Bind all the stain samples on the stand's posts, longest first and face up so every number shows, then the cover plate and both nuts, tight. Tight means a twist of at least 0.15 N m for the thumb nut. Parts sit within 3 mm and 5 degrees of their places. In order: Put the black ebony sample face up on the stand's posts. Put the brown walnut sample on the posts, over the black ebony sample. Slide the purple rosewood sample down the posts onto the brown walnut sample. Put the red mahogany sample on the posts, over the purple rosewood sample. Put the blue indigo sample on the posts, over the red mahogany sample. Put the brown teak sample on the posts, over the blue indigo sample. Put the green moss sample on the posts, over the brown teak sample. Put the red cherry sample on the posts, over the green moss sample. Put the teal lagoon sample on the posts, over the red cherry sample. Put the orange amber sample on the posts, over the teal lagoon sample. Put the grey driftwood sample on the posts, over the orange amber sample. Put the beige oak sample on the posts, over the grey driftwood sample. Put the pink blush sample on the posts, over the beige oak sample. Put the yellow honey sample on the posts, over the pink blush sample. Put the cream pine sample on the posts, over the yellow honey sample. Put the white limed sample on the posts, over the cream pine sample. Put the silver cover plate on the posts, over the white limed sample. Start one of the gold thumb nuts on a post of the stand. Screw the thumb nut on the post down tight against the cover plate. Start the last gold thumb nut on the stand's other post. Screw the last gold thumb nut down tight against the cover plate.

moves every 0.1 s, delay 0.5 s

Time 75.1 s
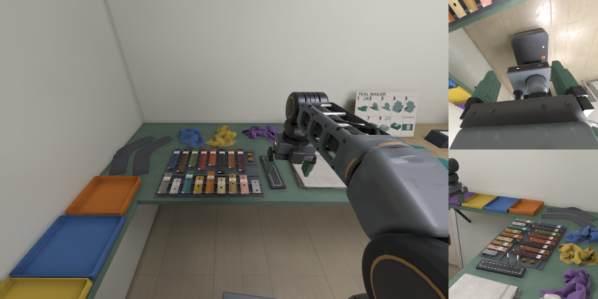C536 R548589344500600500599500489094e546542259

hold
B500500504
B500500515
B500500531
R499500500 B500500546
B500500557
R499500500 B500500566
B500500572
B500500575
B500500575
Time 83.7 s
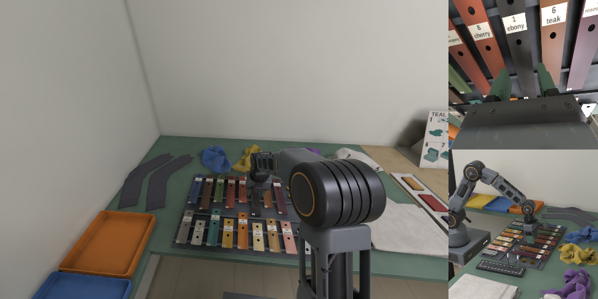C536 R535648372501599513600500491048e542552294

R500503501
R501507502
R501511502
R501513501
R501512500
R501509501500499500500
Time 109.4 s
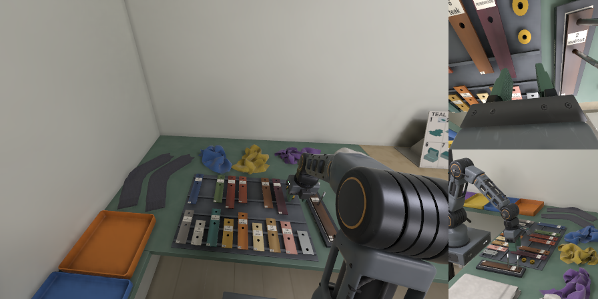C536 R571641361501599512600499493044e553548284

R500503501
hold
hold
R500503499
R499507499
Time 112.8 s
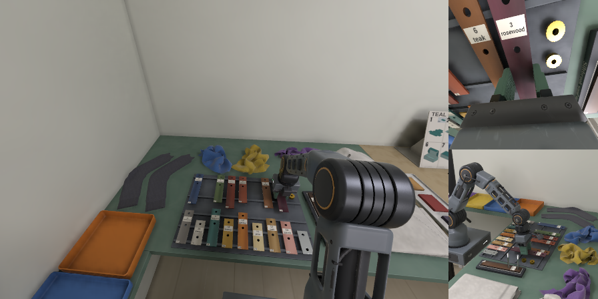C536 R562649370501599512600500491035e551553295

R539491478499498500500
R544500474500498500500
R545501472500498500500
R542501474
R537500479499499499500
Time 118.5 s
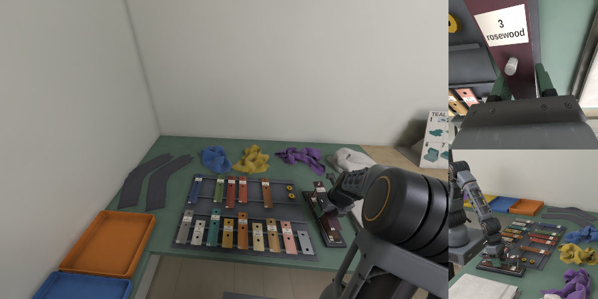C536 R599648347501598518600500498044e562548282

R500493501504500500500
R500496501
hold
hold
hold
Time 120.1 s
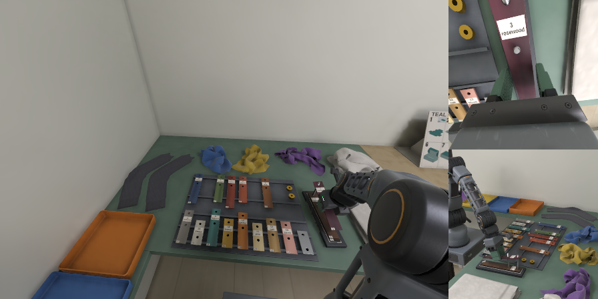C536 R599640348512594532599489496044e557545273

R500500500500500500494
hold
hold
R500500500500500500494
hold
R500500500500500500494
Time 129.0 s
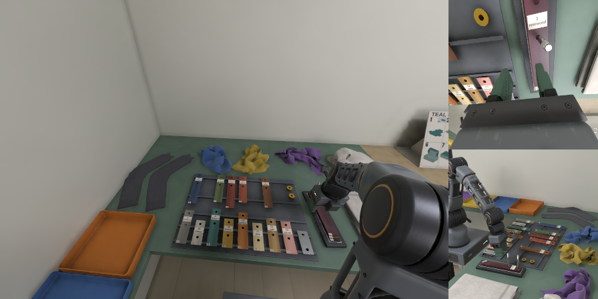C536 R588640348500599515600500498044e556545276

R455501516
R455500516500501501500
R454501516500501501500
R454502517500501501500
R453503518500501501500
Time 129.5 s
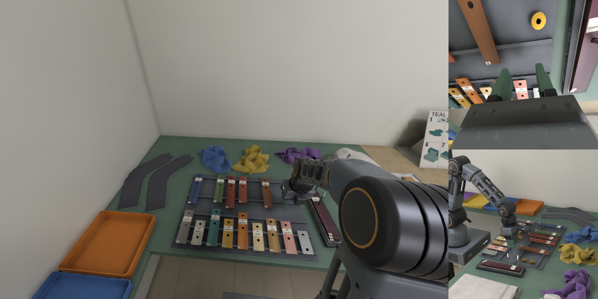C536 R563640355501599514600500496044e550545277

R453503520500501501500
R453503520500501500500
R457504517500501500500
R462504514500501501500
R470508511
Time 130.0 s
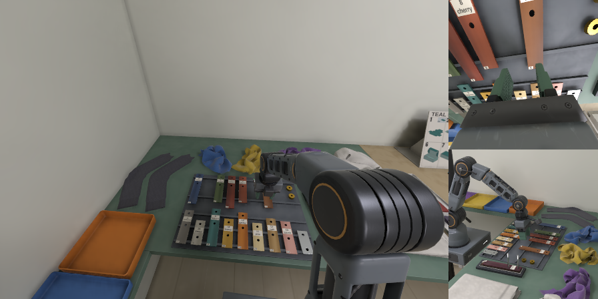C536 R539641363501599513600500494044e543547284

R477513508
R487515505500500500500
R494513503
R499508501
R500503500
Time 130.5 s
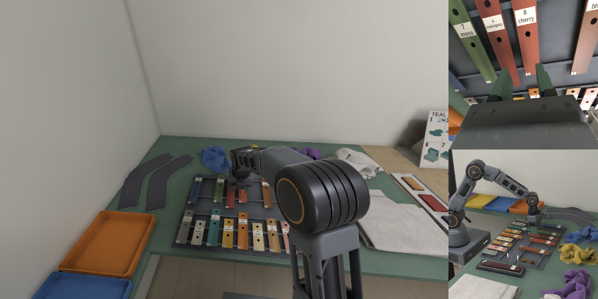C536 R516643372501599513600500492044e535553294

hold
hold
R500503500
R500506499
R499509499
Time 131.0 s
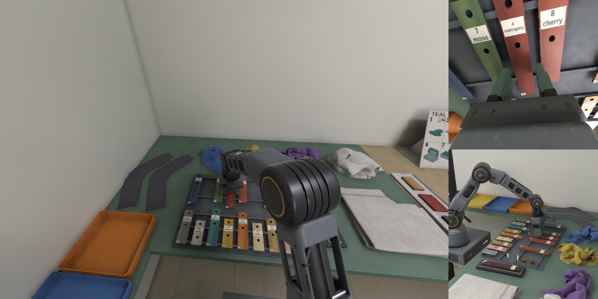C536 R509649375501599512600500491044e531557299

R499509499
R500508500
R500506501
R500505501
hold
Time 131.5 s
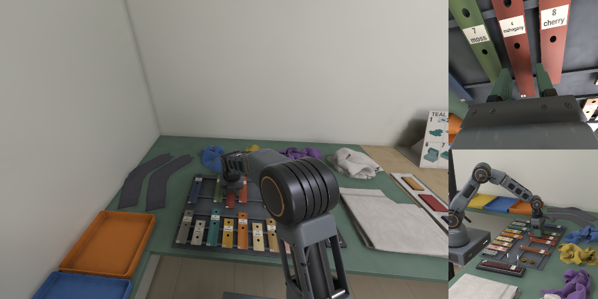C536 R509651375501599512600500491044e531557299

R500501500
R500500500500500500494
hold
hold
hold
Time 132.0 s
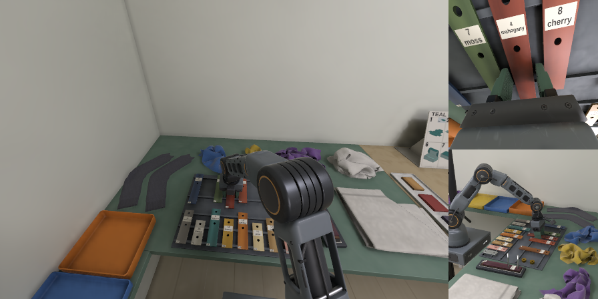C536 R509654375501599512600500491044e530558301

R500500500500500500494
hold
R500500500500500500494
hold
R500500500500500500494
hold
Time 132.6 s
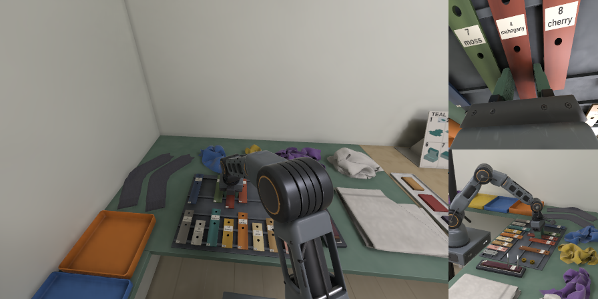C536 R509654375501599512600500491035e530558301

hold
R500495500
R500489499
R501481499
R503476500
R512474497
R522474494
R534480489500499500500
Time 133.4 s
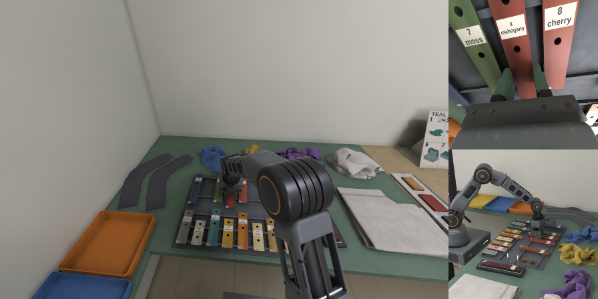C536 R508653375501599512600500491035e530558301

R542486487
R547490486500499500500
R549490486
R550490486499499500500
R549491486499499499500
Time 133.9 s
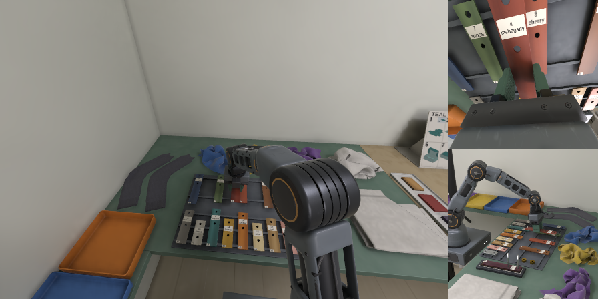C536 R515641373501599513600500492035e534553295

R549494485500499499500
R548495483500499499500
R547493483500499500500
R546490485500499500500
R547489486500499499500
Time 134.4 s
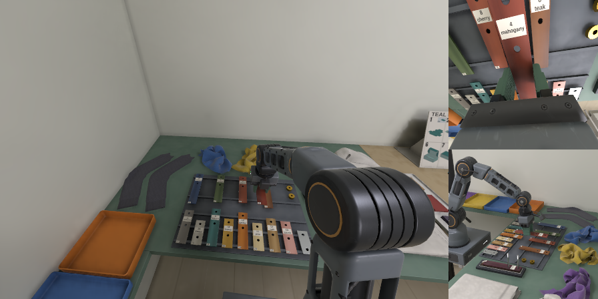C536 R540635365500599512600501494035e543547284

R548491487499499499500
R548494487499499499500
R547497488500499499500
R543499488500499499500
R539500489
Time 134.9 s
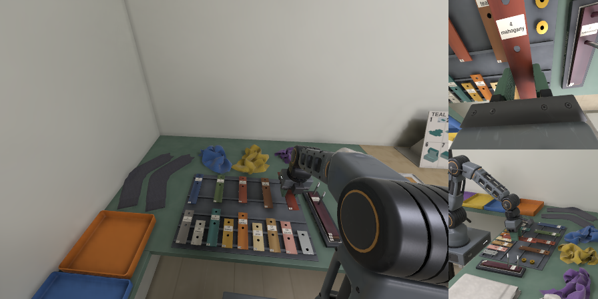C536 R565631357500599513600501496035e549545276

R533502491
R526503494
R517506497
R508507499
R503506500
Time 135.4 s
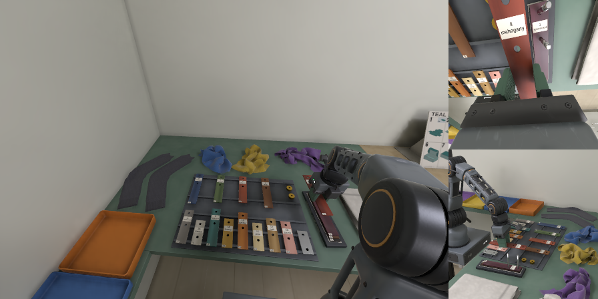C536 R589629350500599513600500498035e554545274

hold
R500502500
R500501500
hold
hold
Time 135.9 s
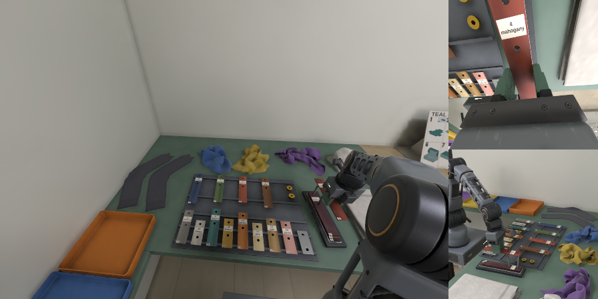C536 R599631347501599512600500498035e558546276

R499500500
R498500500
R498502500
R499503499
R500505500
R500506500
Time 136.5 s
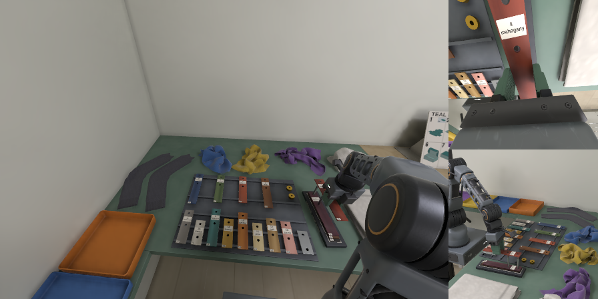C536 R599632348501599512600499498035e558546276

R500507501
R500506500
R500506500
R500505500
R500504500
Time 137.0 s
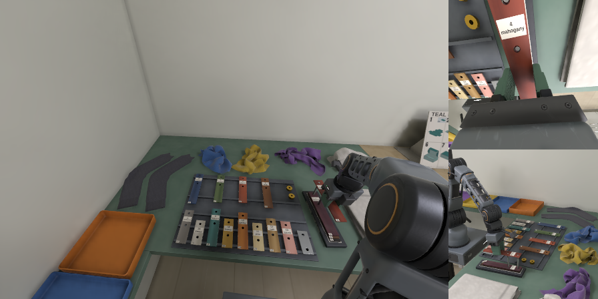C536 R599633348501599512600499498035e559546277

R500502500
hold
hold
R501502500
R501504500
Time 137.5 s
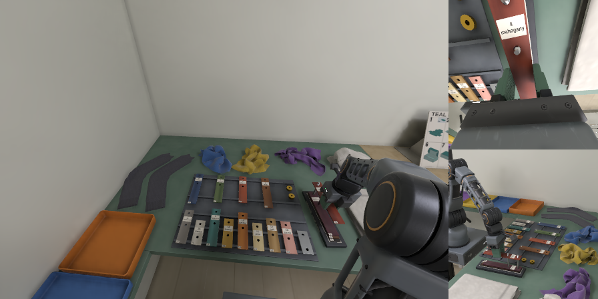C536 R599637348501599512600499498035e559546278

R501503500
hold
hold
R500502499
hold
R499502499
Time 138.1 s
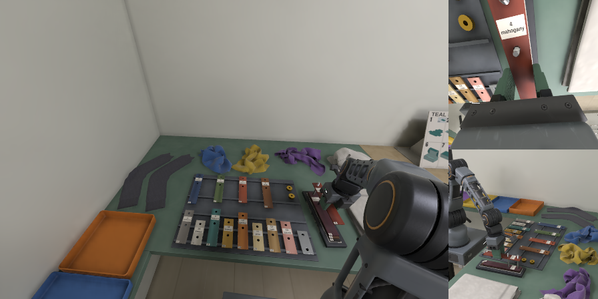C536 R599638348501599513600499498035e560547279

hold
R500503499
hold
R500500501
hold
R499500500
R500501499
hold
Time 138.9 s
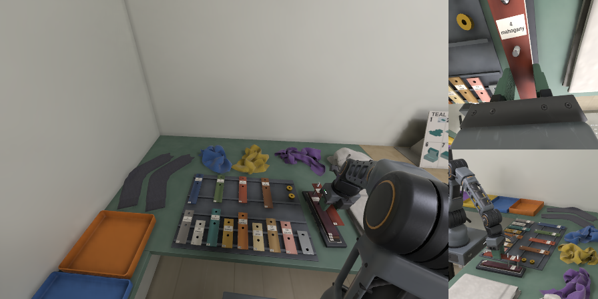C536 R599638347501599512600499498035e560547279

R500501500
hold
hold
hold
R500502500
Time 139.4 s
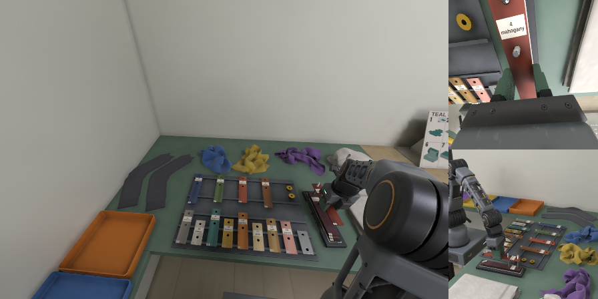C536 R599639347501599512600499498035e560547279

R500504500
R500507499
R500508499
R500510499
R499513499
R499514500
R499513500
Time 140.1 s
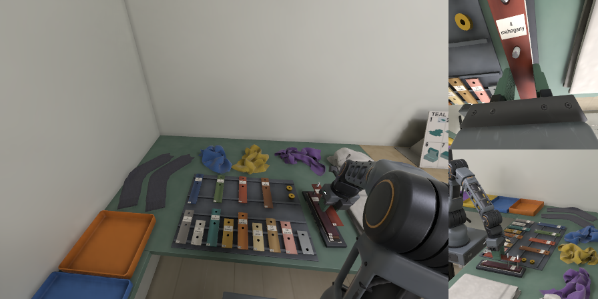C536 R599640347501599512600499498035e560547279

R499511500
R500510500
R500508500
R500505501
hold
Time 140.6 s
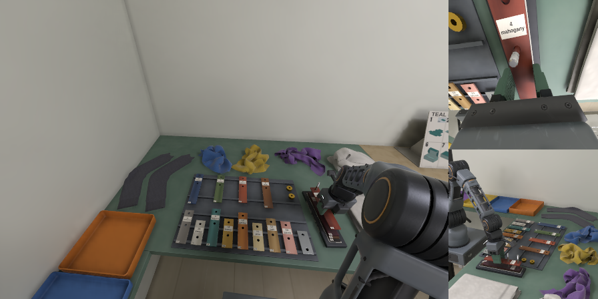C536 R599645347501599512600500498035e561548282

hold
hold
R499500500500500500514
R499500500500500500509
hold
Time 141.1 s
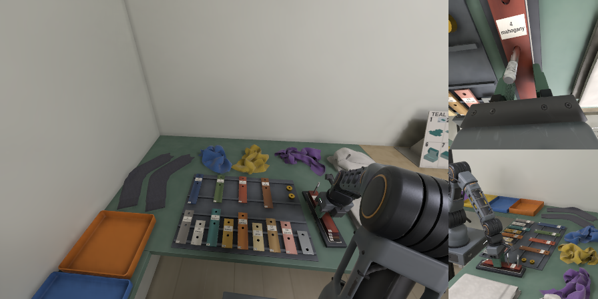C536 R599650347501599512600499498035e563549284

hold
hold
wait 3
R501494499
R501488498
R498480498
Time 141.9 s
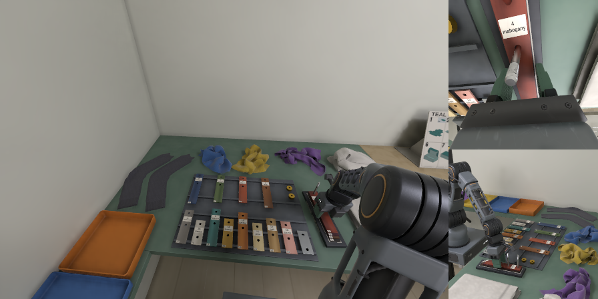C536 R598650348501599512600499498044e563549284

R493477498
R479480498
R465486499
R455493503
R451499507
R450503510
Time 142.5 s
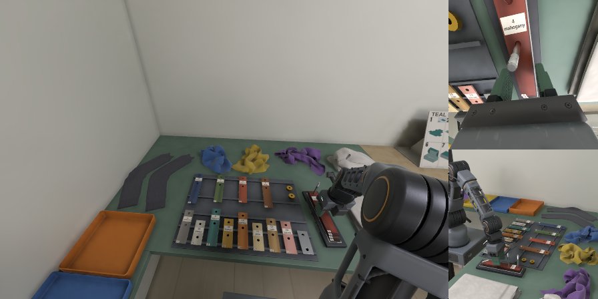C536 R598646347501599512600499498044e561548281

R451503512
R451501513500501501500
R450501512
R448502512500501501500
R448504513
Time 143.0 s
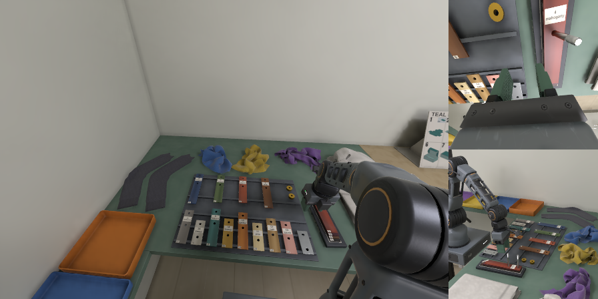C536 R580639348501599512600499498044e553545275

R449503514501501501500
R450502515
R451501515500501501500
R451502514
R449502513500501500500
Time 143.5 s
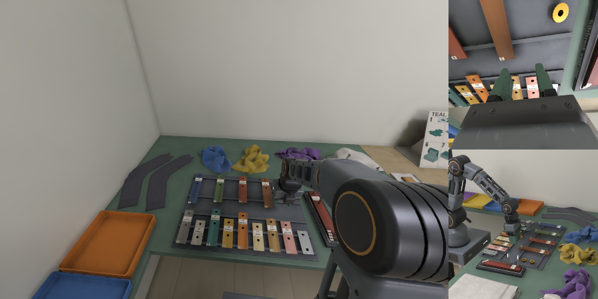C536 R554640354501599512600499496044e547545277

R447502513
R448502513500501501500
R450501514
R450501513500501501500
R449503513
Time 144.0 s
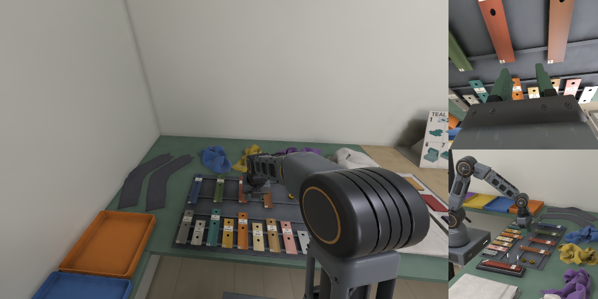C536 R527641361501599512600500495044e540547284

R449504513500501500500
R449505514
R452503514501501501500
R457502513
R466505511
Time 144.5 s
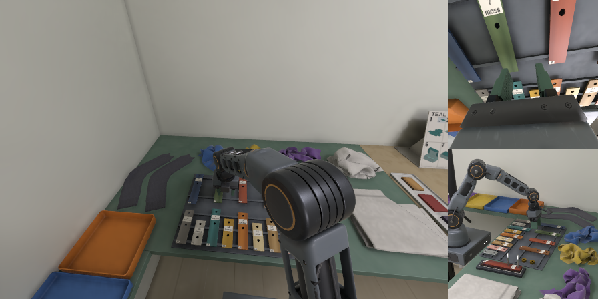C536 R500642368501599512600500493044e529553293

R474510509
R485513506
R495513504
R500508502
hold
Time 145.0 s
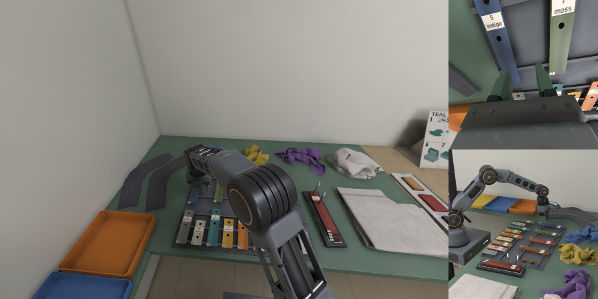C536 R474643375501599513600500491044e516564302

hold
R501503500
R502506500
R503509500
R503510500
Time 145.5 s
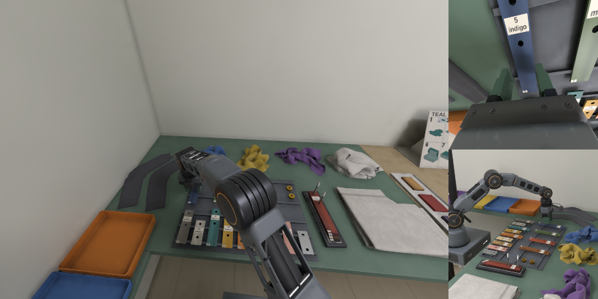C536 R467649378501599513600500491044e511571306

R503509500
R501506501
R500503501
R500502500
hold
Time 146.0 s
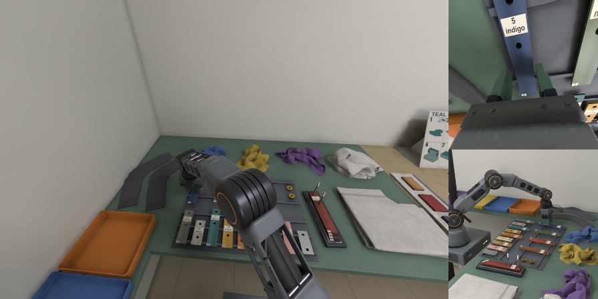C536 R468652378501599513600500491044e511571306

R501500500500500500494
hold
R500500500
hold
R500500500500500500494
